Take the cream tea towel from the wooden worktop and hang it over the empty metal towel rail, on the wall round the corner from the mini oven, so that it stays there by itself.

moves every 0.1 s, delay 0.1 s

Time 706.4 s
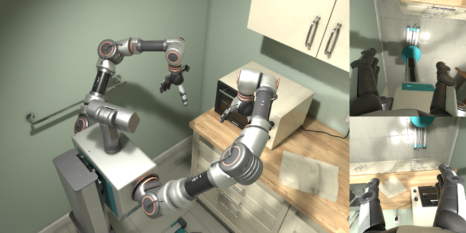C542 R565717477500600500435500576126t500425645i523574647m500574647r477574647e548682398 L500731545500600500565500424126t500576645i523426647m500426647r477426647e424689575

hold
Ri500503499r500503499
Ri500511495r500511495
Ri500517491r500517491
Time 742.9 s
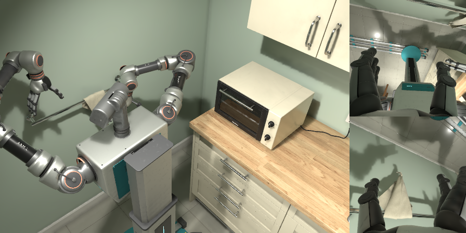C542 R426789583473596509467500406126t500425645i523603629m500573647r477603629e516726614 L349731531500600500570500572126t500576645i523426647m500426647r477426647e327689452

done
